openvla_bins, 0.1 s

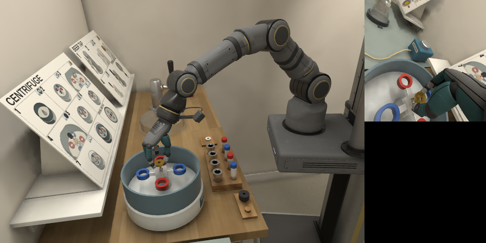R -63 108 696, 8 88 47, -80 34 -49, 14, tips 13 19 104, 13 55 106, 6 37 57. Base. Camera 563, -9 -88 -47

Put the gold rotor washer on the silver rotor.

128 128 129 128 128 128 1 128 128 128 128 128 128 128 128 128 128 128 128
